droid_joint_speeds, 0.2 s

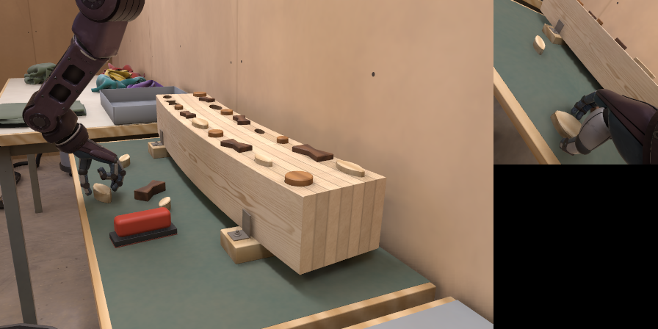R joints 22 68 -114 115 -33 -70 140, 182 -301 784, 0 1 -100, 92 -39 0, 41, tips 13 12 105, 20 67 106, 6 65 105, -8 34 55, -18 33 50. Torso joints 790. Base. Camera -438 -1009 1126, 83 47 -31, 50 -87 1

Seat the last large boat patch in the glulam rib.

[-0.02, -0.03, 0.00, -0.05, -0.01, 0.00, 0.00, 0.68, 0.000, 0.037, 0.000, 0.000, -0.030, 0.000, 0.000, -0.012, 0.000, 0.000, 0.000, 0.000, 0.000, 0.000, 0.000, 0.000, 0.000, 0.000, 0.00]
